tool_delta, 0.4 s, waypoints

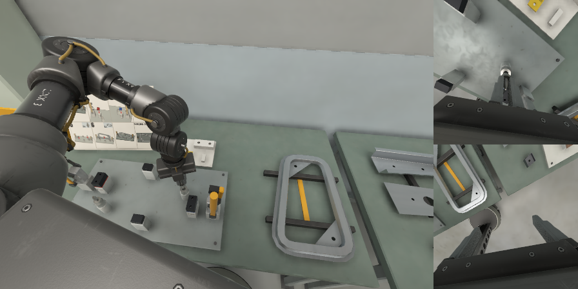R 533 318 23, 0 100 0, 93 0 -38, 110. L -123 576 320, 0 100 0, 97 0 24, 11. Base. Head 22 50. Camera 720, 0 77 64, 100 0 0

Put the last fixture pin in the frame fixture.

R500500500 L500500502500500500489 B500500500 E499500
